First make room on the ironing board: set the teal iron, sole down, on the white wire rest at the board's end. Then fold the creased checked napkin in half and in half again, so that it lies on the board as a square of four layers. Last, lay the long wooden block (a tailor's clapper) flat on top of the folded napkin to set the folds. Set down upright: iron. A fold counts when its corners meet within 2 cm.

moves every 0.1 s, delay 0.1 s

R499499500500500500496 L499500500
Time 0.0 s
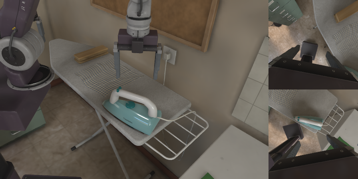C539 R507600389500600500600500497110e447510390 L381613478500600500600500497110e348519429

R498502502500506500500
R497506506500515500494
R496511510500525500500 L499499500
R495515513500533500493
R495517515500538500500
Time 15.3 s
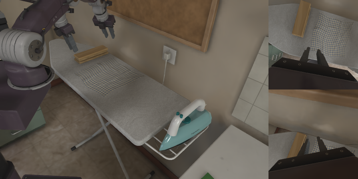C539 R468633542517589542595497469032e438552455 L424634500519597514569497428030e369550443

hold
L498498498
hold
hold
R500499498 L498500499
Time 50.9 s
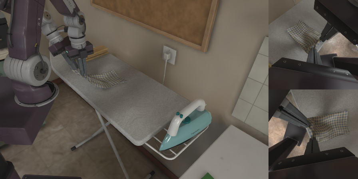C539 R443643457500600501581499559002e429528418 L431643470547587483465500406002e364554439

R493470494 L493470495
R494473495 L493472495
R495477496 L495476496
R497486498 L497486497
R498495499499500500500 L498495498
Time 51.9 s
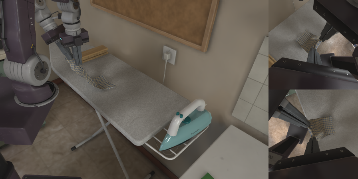C539 R440629455500600500581500559002e424523406 L429629467547587482465500406002e359545434

R500501498 L500501499
R504511496500498500500 L504511497
R509522495500496500500 L509521495
R514528496500496500500 L514527496500500499500
R518528499501496499500 L518528499501500498500
R522525504 L521526505502499497500
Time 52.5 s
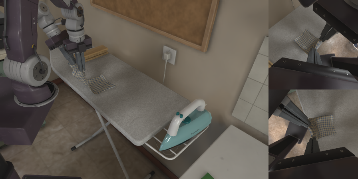C539 R444637453499600499578501562002e427525411 L433637466547586482464500407002e363550436

R525521509500498499500 L524522509503499496500
R527518512 L526518512503499496500
R528516514 L527516515503499495500
R527516515 L526516516503498494500
R525517515 L525516515504498493500
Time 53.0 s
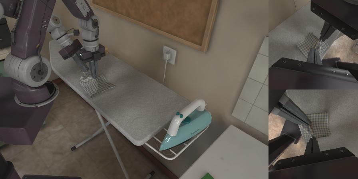C539 R458649459499600499576501565002e437532423 L446649472552584486466506406002e370564440

R522518513 L522517514504498493500
R519519511 L520518513504498492500
R516519511 L517518511505498492500
R514519510 L515518511505498492500
R512519508 L513518510505498491500
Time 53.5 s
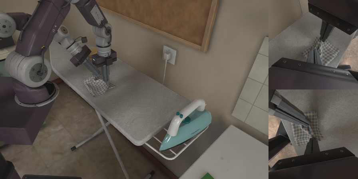C539 R469659466500600499576501565002e447543433 L457658479561579492469514406002e374579443

R509517506 L510517508505498492500
R505510504 L504510505503498495500
hold
L499498500
hold
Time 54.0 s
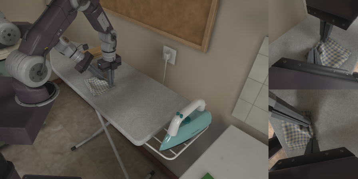C539 R474667470500600499576500565002e451549437 L462666483569572499474524406002e375586444

R499499499
R498497498 L498497498
R492487495500502500500 L492488496499501503500
R485476491500503500500 L486476492497502507500
R480470488500503500500 L482469489495502509500
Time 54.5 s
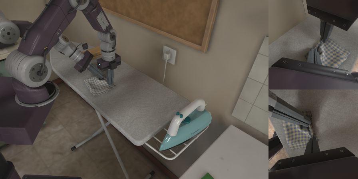C539 R473665469500600500577500564002e449547436 L461664483568573498473523406002e375584444

R478468487500503500500 L480467488495502509500
R477469487500503501500 L477469488495502509500
R475470486499502501500 L475470487495502509500
R473472485 L473473485496502508500
R470475483499501501500 L470475483496502506500
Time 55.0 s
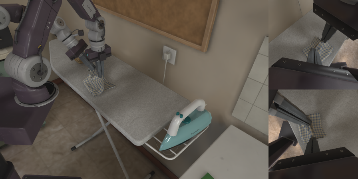C539 R463651463501600501580499560002e439534425 L452650478558581490468511406002e371568442

R468478482 L467478482496502505500
R467481482 L466481482497502505500
R467487482 L467488482498501505500
R467495482 L467496482498501504500
R470502483 L470503483
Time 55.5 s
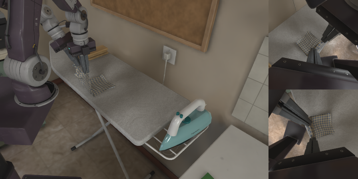C539 R446639453501600500581499559002e427525412 L435638468549586484465502406002e364551436

R474506486 L474506486
R484505491 L484505491
hold
hold
hold
